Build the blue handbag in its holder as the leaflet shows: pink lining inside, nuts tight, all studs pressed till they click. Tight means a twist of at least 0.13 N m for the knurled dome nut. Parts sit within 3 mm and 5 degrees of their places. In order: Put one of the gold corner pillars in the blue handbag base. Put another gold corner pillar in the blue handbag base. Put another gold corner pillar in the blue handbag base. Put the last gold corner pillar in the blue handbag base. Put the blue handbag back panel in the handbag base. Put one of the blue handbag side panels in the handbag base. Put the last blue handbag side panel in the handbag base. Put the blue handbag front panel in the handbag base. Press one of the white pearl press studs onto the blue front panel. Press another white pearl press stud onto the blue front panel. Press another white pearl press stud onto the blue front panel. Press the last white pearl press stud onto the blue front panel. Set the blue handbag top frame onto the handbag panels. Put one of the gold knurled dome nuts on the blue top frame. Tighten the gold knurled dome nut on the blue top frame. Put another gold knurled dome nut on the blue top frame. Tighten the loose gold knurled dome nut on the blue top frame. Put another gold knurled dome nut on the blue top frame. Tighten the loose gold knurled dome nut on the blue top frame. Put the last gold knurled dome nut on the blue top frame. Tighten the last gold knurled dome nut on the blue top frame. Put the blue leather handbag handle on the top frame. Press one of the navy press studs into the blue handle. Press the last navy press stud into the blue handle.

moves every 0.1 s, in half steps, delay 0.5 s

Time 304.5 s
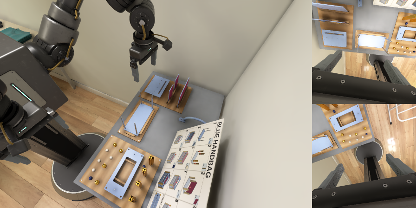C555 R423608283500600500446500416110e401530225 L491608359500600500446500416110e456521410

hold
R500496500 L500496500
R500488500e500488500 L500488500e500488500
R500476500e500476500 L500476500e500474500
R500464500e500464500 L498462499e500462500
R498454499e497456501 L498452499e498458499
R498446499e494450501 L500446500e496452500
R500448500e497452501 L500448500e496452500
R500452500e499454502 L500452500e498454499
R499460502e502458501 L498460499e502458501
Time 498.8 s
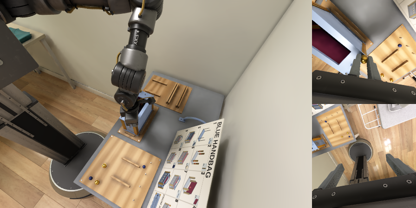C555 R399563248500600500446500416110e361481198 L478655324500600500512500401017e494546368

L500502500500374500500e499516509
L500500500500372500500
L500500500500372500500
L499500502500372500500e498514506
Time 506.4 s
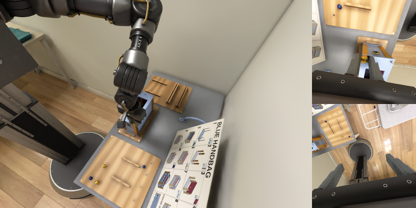C555 R399563248500600500446500416110e361481198 L478655323500600500409500541025e492561377

L502500501500420500500
L500500500500468500500
hold
hold
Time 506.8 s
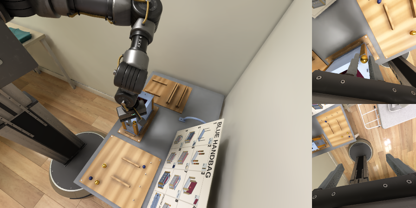C555 R399563248500600500446500416110e361481198 L478655324500600500417500445025e492562377

L500500500
L500500500500526500488
L500500500500574500500e502490497
L500500500500612500500
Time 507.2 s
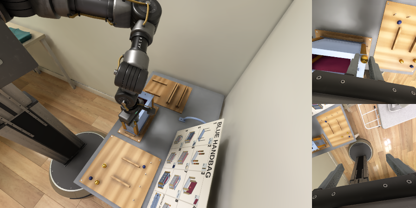C555 R399563248500600500446500416110e361481198 L478655324500600500450500413025e492563378

L500500500500626500500e503484495
L500500500501628498500
L500500500501628498500
L500500500501628498500e503486492
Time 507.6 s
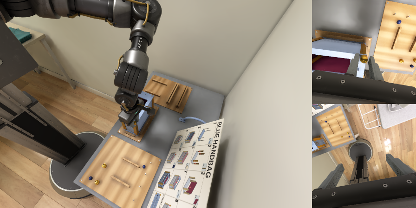C555 R399563248500600500446500416110e361481198 L478655324500600500440500420017e492563378

L500500500500626500500
L500500500500630500500
L500500500500628500500e503484492
L500500500501626498500
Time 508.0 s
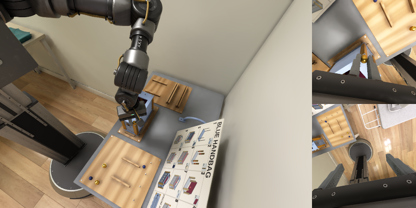C555 R399563248500600500446500416110e361481198 L478655324500600500401500483017e492561377

L500500500501626498500
L500500500500626500500
L500500500500628500500e503482492
L500500500500628500500
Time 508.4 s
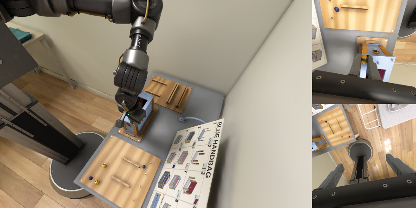C555 R399563248500600500446500416110e361481198 L478655324500600500425500566017e493558376

L500500500498628499500
L500500500500628500500
L500500500500626500500e502480489
L500500500500628500500
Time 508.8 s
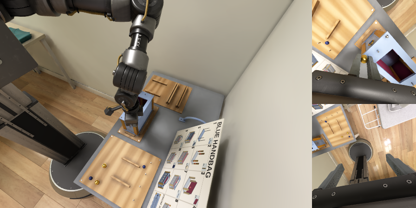C555 R399563248500600500446500416110e361481198 L478655324500600500515500599017e493555374

L500500500500626500500
L500500500500628500500
L500500500500628500500
L500500500498630499500e500496500
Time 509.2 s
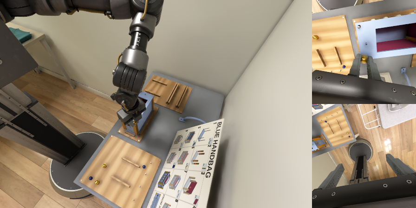C555 R399563248500600500446500416110e361481198 L478655324500600500580500559017e494553373

L500500500498628499500
L500500500500628500500
L500500500501628498500
L500498500501574498514
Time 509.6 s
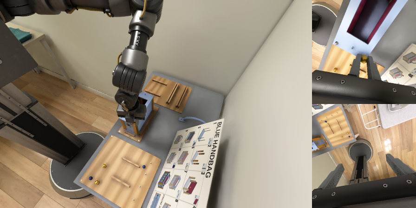C555 R399563248500600500446500416110e361481198 L478655324500600500597500476017e494549370

L500498500500480500508
L500498500500404500500
L500498500500376500500
L499500502500372500500
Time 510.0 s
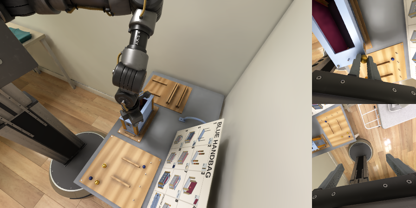C555 R399563248500600500446500416110e361481198 L478655324500600500541500409017e494548370

L500500500499372502500
L498502499499372502500e499514509
L500500500500372500500
L500500500500372500500
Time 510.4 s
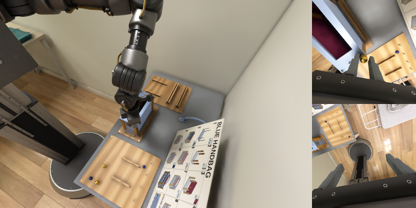C555 R399563248500600500446500416110e361481198 L478655323500600500538500408025e494548370

L500498500500370500500
L500500500500372500500e498512506
L500500500500372500500
L499502502500374500500
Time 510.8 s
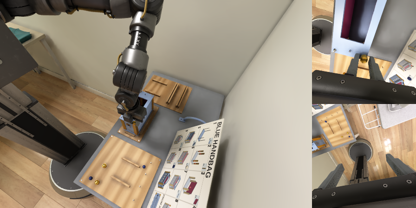C555 R399563248500600500446500416110e361481198 L478655324500600500596500471025e494552372

L500500500500372500500
L500500500500372500500e498512506
L500500500500372500500
L500500500500372500500
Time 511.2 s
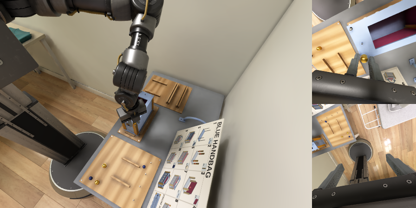C555 R399563248500600500446500416110e361481198 L478655324500600500582500558025e493555374

L500500500499374502500e498508503
L500500500499372502500
L500500500500372500500
L500500500500372500500
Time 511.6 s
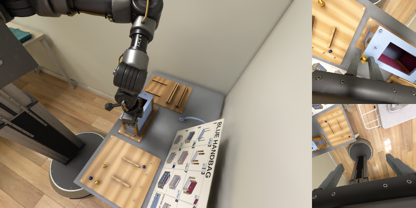C555 R399563248500600500446500416110e361481198 L478655324500600500508500600025e493558375

L498500499500372500500e502494497
L500500500499374502500
L500498500499374502500e500498500
L499500502499372502500
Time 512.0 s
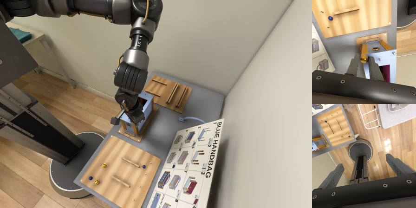C555 R399563248500600500446500416110e361481198 L478655324500600499427500568025e493560377

L500500500500374500500
L500500500502400501500
L500500500500446500500
hold
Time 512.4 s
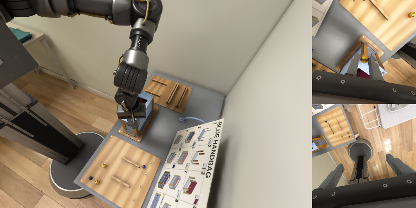C555 R399563248500600500446500416110e361481198 L478655324500600499403500475025e492561377

hold
hold
L500498500500546500482e502490494
L500500500500592500500
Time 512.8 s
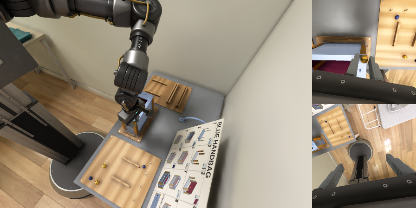C555 R399563248500600500446500416110e361481198 L478655324500600500444500417025e492563377

L500500500500618500500
L497500501502618501500e503488492
L499500502500620500500
L499500502500620500500
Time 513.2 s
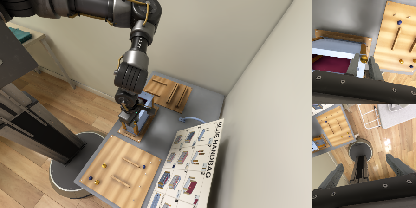C555 R399563248500600500446500416110e361481198 L478655324500600500448500414025e492563378

L499500502501618498500e503486492
L500500500501618498500
L500500500501618498500
L500500500501620498500e503488492
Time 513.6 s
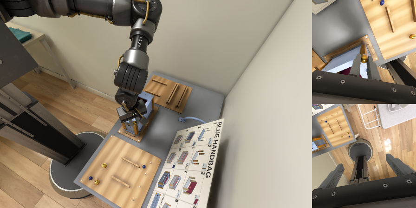C555 R399563248500600500446500416110e361481198 L478655324500600500403500477016e492560377

L500500500500618500500
L500500500500618500500e503484492
L500500500500618500500
L500500500500620500500
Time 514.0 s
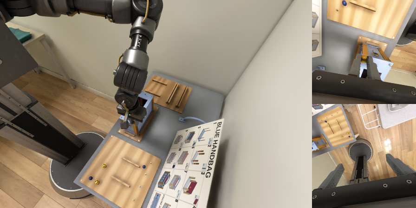C555 R399563248500600500446500416110e361481198 L478655324500600500418500557016e493558375

L500500500498618499500e501484491
L500500500498618499500
L500500500500618500500
L500500500501618498500
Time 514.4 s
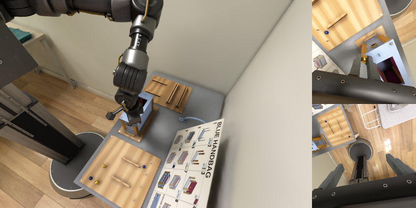C555 R399563248500600500446500416110e361481198 L478655324500600500476500597016e493556374

L501500498500618500500
L501500498500618500500e501486491
L500500500500620500500
L498500499498620499500e500482488
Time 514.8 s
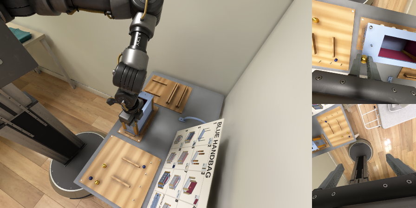C555 R399563248500600500446500416110e361481198 L478655324500600500564500577016e494552372

L498500499500618500500e500494493
L498500499500618500500
L500500500500620500500
L500500500500612500500
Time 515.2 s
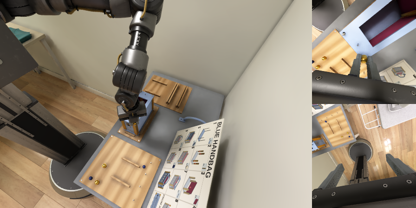C555 R399563248500600500446500416110e362481198 L478655324500600500600500505016e494550371

L500500500500572500500
L500500500500532500500
hold
hold
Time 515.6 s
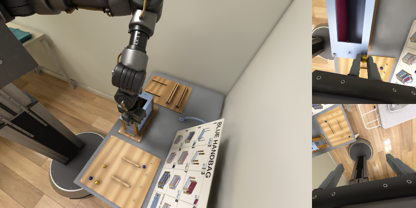C555 R399563248500600500446500416110e361481198 L478655324500600500578500438017e494548370

L500500500498544499500
L500500500498580499500
L500500500500568500500
hold
